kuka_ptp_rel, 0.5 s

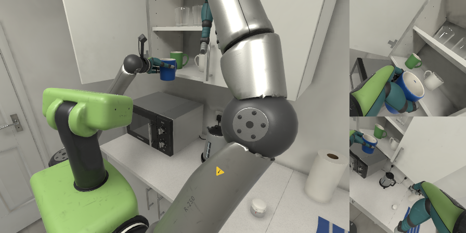R joints 154 18 -80 53 108 -115 34, 376 -108 714, 0 0 -100, 98 21 0, 96, tips 15 -12 123, 21 106 124, 4 106 125, -13 107 122, -28 104 102. L joints 100 46 -44 108 35 -103 126, 573 288 594, 91 -32 -26, -33 -94 0, 74, tips 15 -5 125, 20 -97 127, 4 -90 125, -13 -91 122, -27 -92 108. Camera -45 -402 758, 62 65 -43, 72 -69 -1

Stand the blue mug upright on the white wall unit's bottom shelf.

L: PTP_REL {A1 3.04, A2 -5.12, A3 -4.13, A4 -10.72, A5 -7.83, A6 0.75, A7 -1.46}
L: GRIP(59.1)
